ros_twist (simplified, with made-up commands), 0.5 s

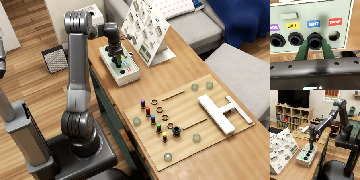R 424 428 117, 0 0 -100, -1 -100 0, 32. Base. Camera 7 -916 1432, 23 62 -75, 90 -43 -8

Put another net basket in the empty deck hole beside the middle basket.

twist: {linear: {x: 0.000, y: -0.001, z: -0.050}, angular: {x: 0.00, y: 0.00, z: 0.00}}
gripper: {position: 0.047}
cmd_vel: {linear: {x: 0.000, y: 0.000}, angular: {z: 0.000}}
